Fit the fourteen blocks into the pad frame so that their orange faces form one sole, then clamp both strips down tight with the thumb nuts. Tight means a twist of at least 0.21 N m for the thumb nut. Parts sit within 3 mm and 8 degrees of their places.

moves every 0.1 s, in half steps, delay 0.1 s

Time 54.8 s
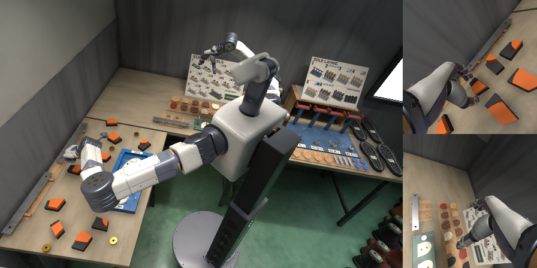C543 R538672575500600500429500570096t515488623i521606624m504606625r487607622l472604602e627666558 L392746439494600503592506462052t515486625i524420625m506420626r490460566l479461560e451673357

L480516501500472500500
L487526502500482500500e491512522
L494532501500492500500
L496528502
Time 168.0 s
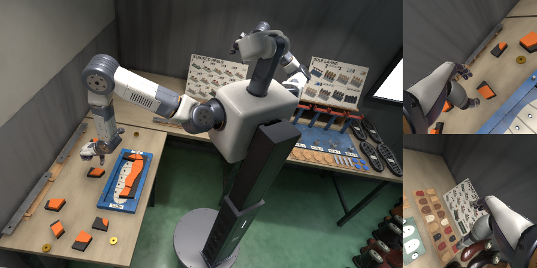C543 R579655586501600500449500586096t515488623i521606624m504606625r487607622l472604602e660650547 L414736437496600502592505461061t515491624i524415626m506415625r490460566l479461559e441609419

R500498500
hold
L500498500
L501498502501500497500
L504496504504500496500
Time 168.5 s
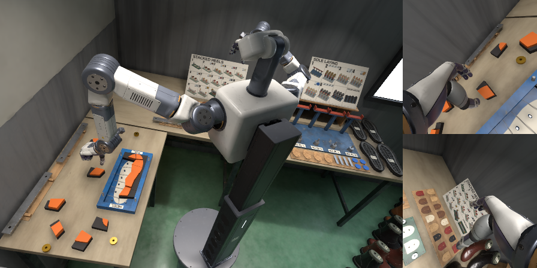C543 R579655586500600500449500586096t515488623i521606624m504606625r487607622l472604602e660650547 L414736437496600502592504461061t515491624i524415626m506415625r490460566l479461559e441608418

L505494506508502494500e503494483
L508492507509504491500
L513492507512504487500e504492473
L517490507512504485500
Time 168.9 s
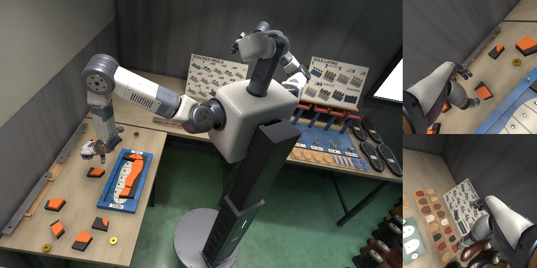C543 R579655586500600500449500586096t515488623i521606624m504606625r487607622l472604602e660650547 L415734439501600507591502459061t515491624i524415626m506415625r490460566l479461559e442607414

L521490505513504482500e506492463
L523490506512506480500e507492461
L528492502512506478500e509494455
L532494497509508478500e510496448
